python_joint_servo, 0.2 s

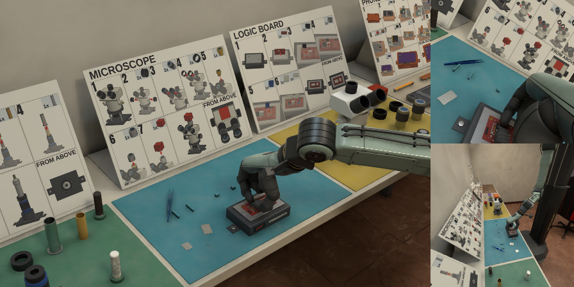R joints -40 -6 101 -27 -67 57, 467 233 39, 3 9 -100, 98 -19 1, 0, tips 22 41 129, 24 69 131, 8 52 84, -13 49 75. Torso joints 755. Camera -154 936 790, 62 -58 -53, -68 -74 1
arm.servo_j([-0.697, -0.111, 1.754, -0.475, -1.175, 1.001])
arm.gripper.move(0.000)
arm.move_thumb(0.022, 0.041, 0.129)
arm.move_index(0.024, 0.069, 0.131)
arm.move_middle(0.008, 0.052, 0.084)
arm.move_ring(-0.013, 0.049, 0.075)
torso.move(0.755)

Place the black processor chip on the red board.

arm.servo_j([-0.696, -0.108, 1.748, -0.466, -1.174, 0.999])
arm.move_thumb(0.022, 0.044, 0.128)
arm.move_index(0.024, 0.067, 0.130)
arm.move_middle(0.008, 0.052, 0.083)
